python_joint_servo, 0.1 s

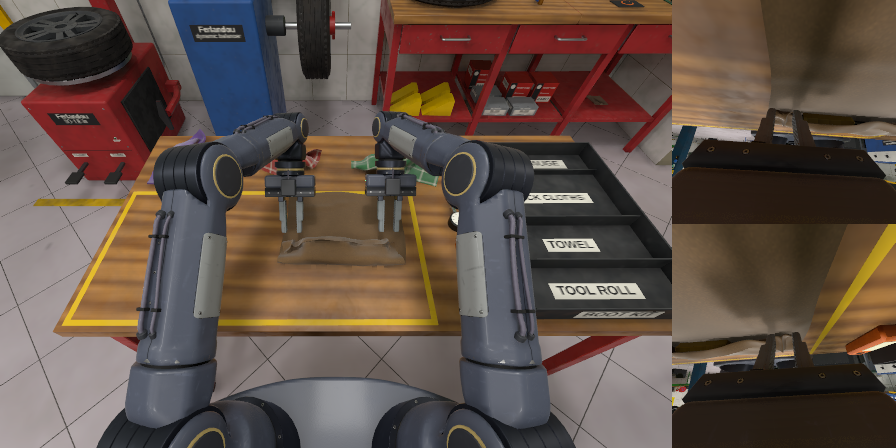R joints -9 65 -1 51 -9 109 17, 496 -123 29, -67 0 -75, 0 -100 0, 24. L joints -12 66 -4 50 -5 109 17, 495 104 27, -67 0 -74, 1 -100 0, 24. Torso joints 429. Base. Head 0 52. Camera 50 0 615, 61 0 -79, 0 -100 0
right.servo_j([-0.154, 1.134, -0.012, 0.882, -0.160, 1.901, 0.291])
right.gripper.move(0.024)
left.servo_j([-0.206, 1.157, -0.077, 0.867, -0.087, 1.899, 0.293])
left.gripper.move(0.024)
torso.move(0.429)
base.move(0.000, 0.000, 0.000)
head.move(0.001, 0.909)

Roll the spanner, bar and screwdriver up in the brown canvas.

right.servo_j([-0.168, 1.089, -0.018, 0.886, -0.190, 1.820, 0.276])
right.gripper.move(0.026)
left.servo_j([-0.224, 1.111, -0.085, 0.873, -0.114, 1.814, 0.286])
left.gripper.move(0.027)
base.move(0.000, 0.000, -0.001)
